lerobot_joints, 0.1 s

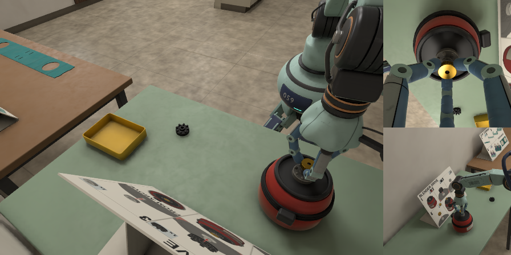R joints -33 29 75 -6 68 59, 472 303 155, 0 0 -100, 91 -41 0, 22, tips 0 -19 146, 17 10 146, -17 10 146. Torso joints 235. Camera 804 402 537, -37 -60 -71, -83 56 -4
{"j1.pos": -32.8, "j2.pos": 29.0, "j3.pos": 75.5, "j4.pos": -5.6, "j5.pos": 67.7, "j6.pos": 58.8, "grip.pos": 16, "thumb_x.pos": 0.0, "thumb_y.pos": -18.7, "thumb_z.pos": 146.4, "index_x.pos": 16.5, "index_y.pos": 9.6, "index_z.pos": 145.9, "middle_x.pos": -17.0, "middle_y.pos": 9.6, "middle_z.pos": 146.4, "t1.pos": 234.8}

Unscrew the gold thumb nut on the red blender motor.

{"j1.pos": -32.7, "j2.pos": 29.0, "j3.pos": 75.3, "j4.pos": -5.6, "j5.pos": 67.8, "j6.pos": 33.7, "grip.pos": 5, "thumb_x.pos": 0.0, "thumb_y.pos": -7.8, "thumb_z.pos": 141.5, "index_x.pos": 5.3, "index_y.pos": 1.4, "index_z.pos": 139.9, "middle_x.pos": -2.8, "middle_y.pos": 3.1, "middle_z.pos": 139.5, "t1.pos": 234.8}
